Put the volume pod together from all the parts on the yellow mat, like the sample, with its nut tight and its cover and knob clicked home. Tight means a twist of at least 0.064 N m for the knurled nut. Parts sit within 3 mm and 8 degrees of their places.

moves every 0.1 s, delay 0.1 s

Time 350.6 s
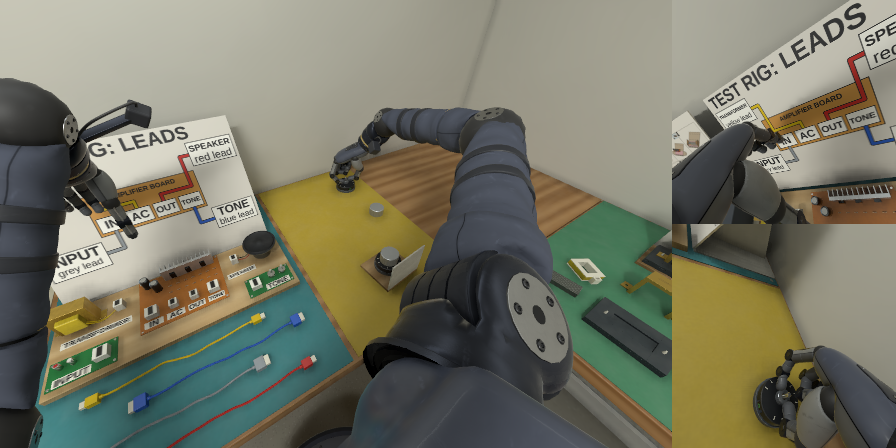C543 R505615425500600500403500523000t509535607i526557609m506544571r490541564l479540558e561547355 L402573336500600500578500438096t515512623i521394624m504394625r487393622l472396602e415576259

Rt507504497i496497497
Rt507504497i496497497
Rt507504497i496496497
Rt506504497i496495497
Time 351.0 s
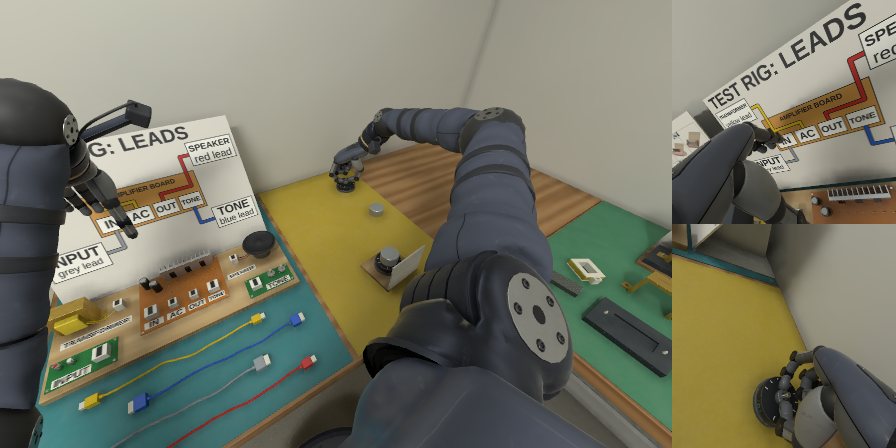C543 R505616425500600500403500523003t513534607i523559609m506544571r490541564l479540558e561547355 L402573336500600500578500438096t515512623i521394624m504394625r487393622l472396602e415576258

Rt505504498i498495498
Rt503499500i499500500
Rt502498500i499503500
Rt501497499i499505499
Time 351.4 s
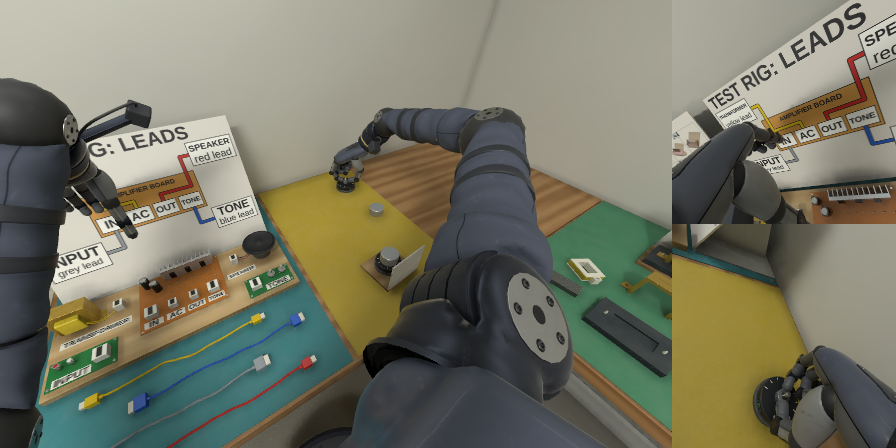C543 R505615425500600500403500523004t518533607i518560609m506544571r490541564l479540558e561547355 L402573336500600500578500438096t515512623i521394624m504394625r487393622l472396602e415576258

Rt498498499i502504499
Rt493499500i507501500
Rt489502500i510497500
Rt489503500i509495500
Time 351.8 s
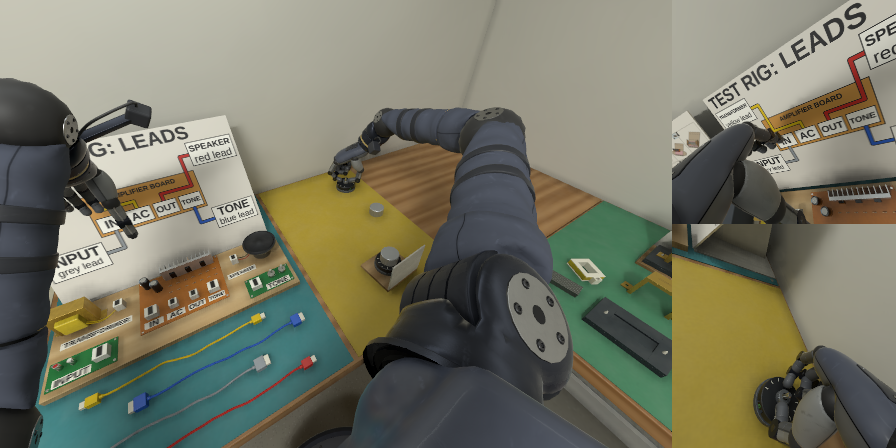C543 R505616425500600499403500523009t514530606i523564608m506544571r490541564l479540558e561547355 L402573336500600500578500438096t515512623i521394624m504394625r487393622l472396602e415576258

Rt494504500i504495500
Rt500505499i499494499
Rt504507499i496493498
Rt506505499i496494498
